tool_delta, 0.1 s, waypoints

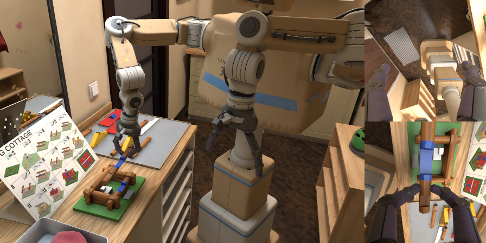R -190 639 921, -15 99 6, -93 -16 32, 16, tips 0 -16 145, 0 16 146. L 138 427 605, 0 100 0, -72 0 69, 126, tips 0 75 146, 0 -74 147. Base. Camera 841, 1 48 88, 100 -3 0

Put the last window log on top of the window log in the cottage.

R501500498500500501485t500512495i500481493 L500501522500500500500 B500500500
